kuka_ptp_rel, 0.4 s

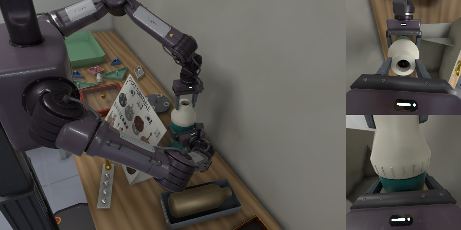R joints 61 30 -107 61 15 49 65, 562 8 922, 8 98 -17, 100 -8 1, 103. L joints 115 -2 -130 72 -57 35 -114, 561 4 1042, 1 0 -100, -99 15 -1, 63. Torso joints 811. Base. Camera 82 -700 1697, 40 66 -64, 89 -46 8

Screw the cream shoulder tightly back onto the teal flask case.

R: GRIP(93.1)
L: PTP_REL {A1 0.01, A2 0.05, A3 0.03, A4 0.05, A5 -0.02, A6 -0.03, A7 -0.01}
L: GRIP(76.9)
